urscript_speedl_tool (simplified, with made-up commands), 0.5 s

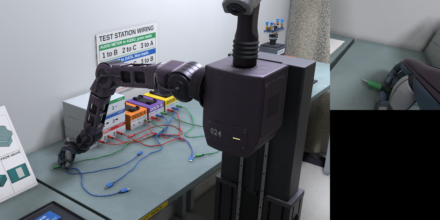R -390 792 1406, -38 89 -25, -54 0 84, 10, tips 14 23 90, 15 55 92, 6 36 62, -8 34 55, -18 32 50. Base. Camera 1642, 0 37 93, 100 -1 0

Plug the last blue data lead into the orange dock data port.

speedl(in_tool([0.005, -0.009, -0.059, 0.01, 0.00, -0.01]), a=5)
rq_move(224)
set_thumb([0.000, 0.000, 0.000])
set_index([0.000, 0.000, 0.000])
set_middle([0.000, 0.000, 0.000])
set_ring([0.000, 0.000, 0.000])
set_little([0.000, 0.000, 0.000])
set_base([0.000, 0.000, 0.000])
